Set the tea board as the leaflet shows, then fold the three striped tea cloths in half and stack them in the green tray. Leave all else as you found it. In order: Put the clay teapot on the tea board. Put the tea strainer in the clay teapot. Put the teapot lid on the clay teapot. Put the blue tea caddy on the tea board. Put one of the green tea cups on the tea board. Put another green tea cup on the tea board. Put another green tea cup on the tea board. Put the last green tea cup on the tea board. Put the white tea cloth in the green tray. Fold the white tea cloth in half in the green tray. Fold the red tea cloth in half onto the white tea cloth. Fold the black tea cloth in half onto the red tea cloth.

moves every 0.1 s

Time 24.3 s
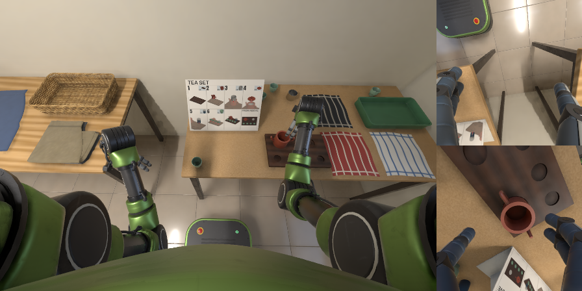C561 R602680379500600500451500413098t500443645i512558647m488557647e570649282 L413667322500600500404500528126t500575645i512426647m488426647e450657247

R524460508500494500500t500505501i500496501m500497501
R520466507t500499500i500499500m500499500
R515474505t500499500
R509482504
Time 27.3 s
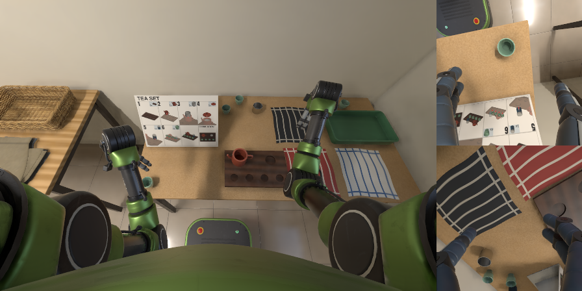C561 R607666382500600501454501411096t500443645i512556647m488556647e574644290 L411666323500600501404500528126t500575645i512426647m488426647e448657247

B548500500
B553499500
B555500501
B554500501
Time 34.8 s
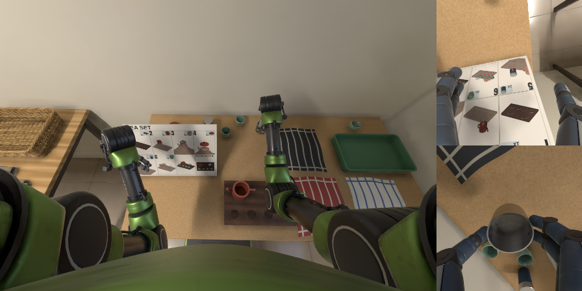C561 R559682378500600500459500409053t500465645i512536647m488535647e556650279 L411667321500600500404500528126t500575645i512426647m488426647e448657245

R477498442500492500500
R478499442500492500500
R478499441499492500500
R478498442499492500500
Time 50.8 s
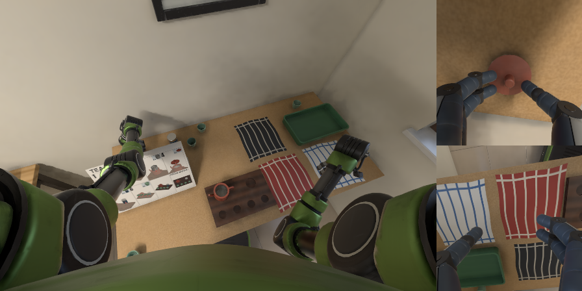C561 R624675317500600500404500471077t500452645i512547647m488547647e561652247 L378726363500600500409500458035t500526645i512474646m488475646e423631298

L500512499t500501501i500500501m500499501
L500508499m500499500
L500504498
Lt500501500
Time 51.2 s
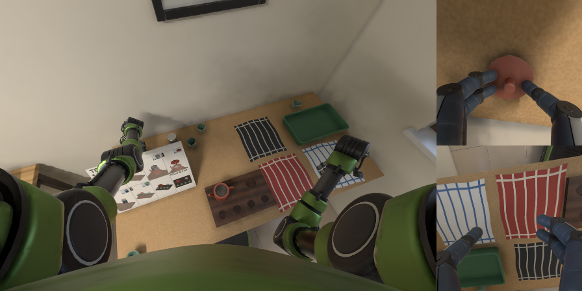C561 R625675317500600500404500471077t500452645i512547647m488547647e560652247 L378729363500600500409500459035t500526645i512474647m488475646e421628302

L500501498
hold
hold
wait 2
Lt500495500i500505500m500504500
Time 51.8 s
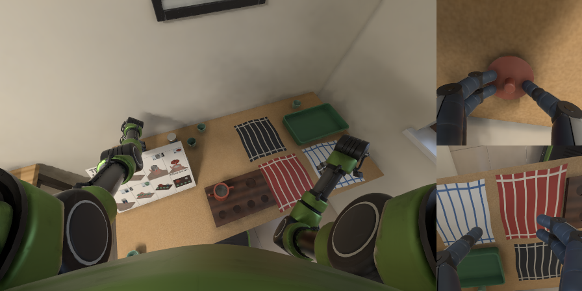C561 R624675317500600500404500471077t500452645i512547647m488547647e560652247 L378729364500600500409500459036t500527645i512474647m488474646e421627303

hold
Lm500505500
Lt500495500i500505500m500505500
Lt500495500i500506500m500505500
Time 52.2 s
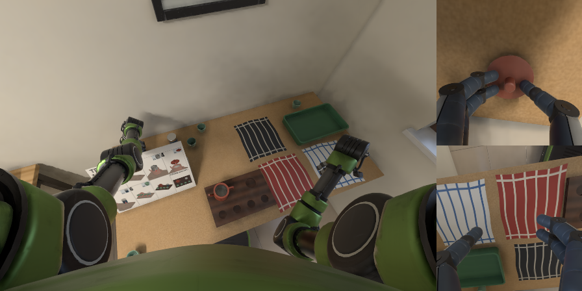C561 R624675317500600500404500471077t500452645i512547647m488547647e560652247 L377728364500600500409500459028t500523646i512477647m488479647e421627303

Lt500495500m500505500
Lt500495500i500506500m500505500
Lt500494500i500507500m500505500
L501502497t500494500i500507499m500505500
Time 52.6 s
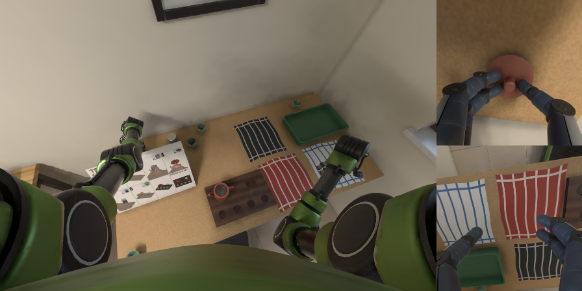C561 R625678317500600500404500471077t500452645i512547647m488547647e561655247 L378731364500600500409500459020t500519646i512480648m488484647e421630303

L501501497t500494499i500507499m500505500
L501500497t500493499i500507499m500505500
L501499497i500506500m500505500
Lt500499500i500505500m500506500
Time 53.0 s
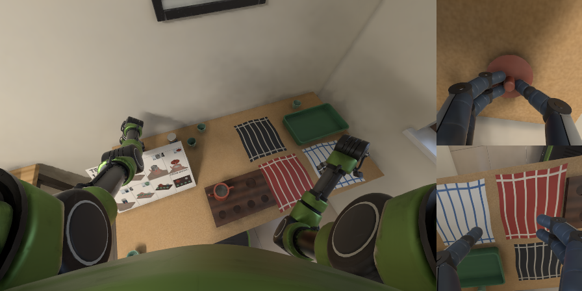C561 R624675317500600500404500471077t500452645i512547647m488547647e561652247 L378728364500600500409500459011t500515646i512487647m488488647e421628301

Li500505500m500506500
Li500506499m500506499
Li500506499m500506499
Lt500495498i500502499m500502499
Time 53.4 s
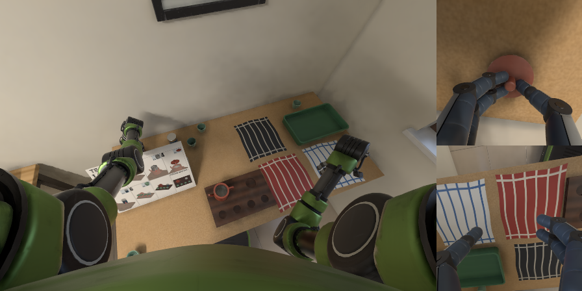C561 R624675317500600500404500471077t500452645i512547647m488547647e560652247 L378728363500600500409500459008t500517646i512491647m488493647e421629301

L500500498t500491496i500504498m500503498
Lt500487495i500507497m500505497
Lt500487495i500508497m500507497
Lm500506498
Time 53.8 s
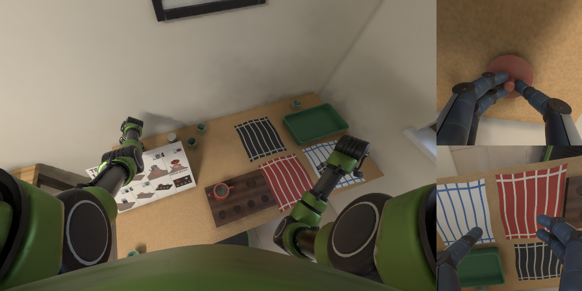C561 R624675317500600500404500471077t500452645i512547647m488547647e561652247 L378728363500600500409500459005t500514645i512490646m488494646e421628301

hold
Li500509497
L501499498
L501496498
L501492498
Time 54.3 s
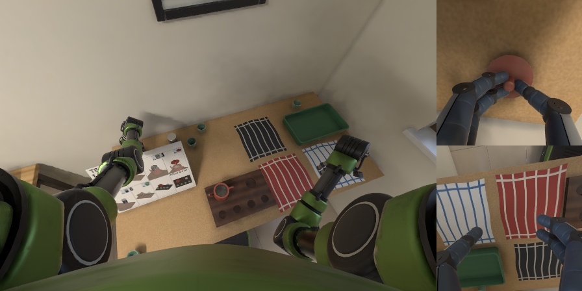C561 R624675317500600500404500471077t500452645i512547647m488547647e560652247 L378728363500600500409500459005t500514645i512490647m488494646e422629301

L500488499
L500483500
L500481499
L500481499
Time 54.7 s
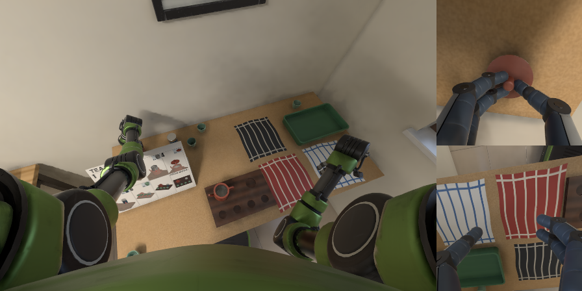C561 R625675317500600500404500471077t500452645i512547647m488547647e561652247 L378723363500600500409500459004t500513645i512490647m488494646e423632297

L500483499
L500486499
L500489499
Lt500490496i500510496
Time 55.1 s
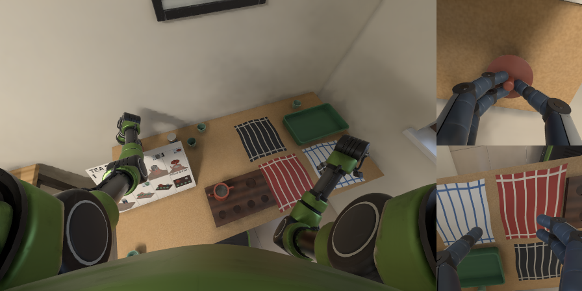C561 R624675317500600500404500471077t500452645i512547647m488547647e561652247 L378719363500600500409500459004t500513645i512490647m488494646e424634295

hold
L501498498
hold
hold
